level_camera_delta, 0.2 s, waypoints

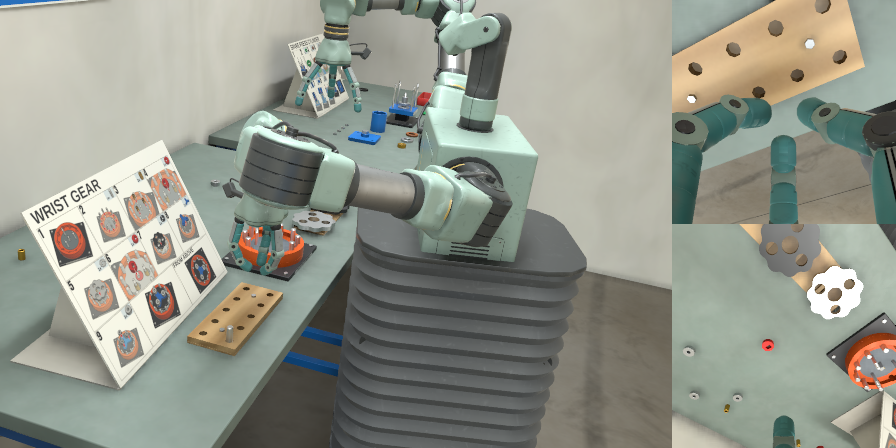R 24 381 1669, 0 100 0, -4 0 -100, 142, tips 0 -82 147, 71 41 147, -71 41 147. L -83 569 1118, 0 100 1, 22 -1 98, 21, tips 0 18 147, 16 -9 146, -16 -10 147. Base. Camera 676, 4 39 92, 99 -11 0

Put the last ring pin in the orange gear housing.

R500500500 L484502438499499500500i500500500m500500500 B500500500
